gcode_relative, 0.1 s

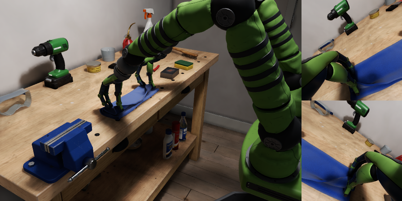R 654 18 917, -3 -1 -100, 100 2 -3, 43, tips 15 12 146, 23 69 143, 6 70 143. L 646 279 917, -4 1 -100, -100 -3 4, 41, tips 15 -13 146, 23 -69 144, 6 -70 144. Camera 49 1023 1414, 45 -77 -45, -86 -51 1

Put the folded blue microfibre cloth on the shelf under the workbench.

T1 G91 G1 X-7.5 Y-0.2 Z0.0 A0.4 B0.3 C0.5 S42.6
T2 G91 G1 X-7.2 Y-0.4 Z-0.3 A0.0 B0.0 C0.0 S40.8
